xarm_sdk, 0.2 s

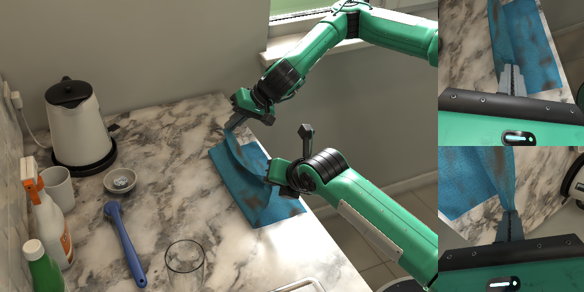R 590 -525 1005, 51 -34 -79, 84 0 54, 3. L 589 -279 1016, 9 -70 -70, -85 31 -42, 3. Camera 964 336 1697, -28 -72 -63, -93 37 0
right.set_servo_cartesian([590.4, -525.1, 1005.4, 145.5, 16.6, 78.8])
right.set_gripper_position(20)
left.set_servo_cartesian([589.4, -278.8, 1016.0, -149.1, -34.8, -129.1])
left.set_gripper_position(21)

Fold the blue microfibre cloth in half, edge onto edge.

right.set_servo_cartesian([584.1, -525.4, 998.7, 144.4, 16.2, 78.5])
right.set_gripper_position(12)
left.set_servo_cartesian([580.2, -278.9, 1009.7, -147.7, -33.9, -130.9])
left.set_gripper_position(0)
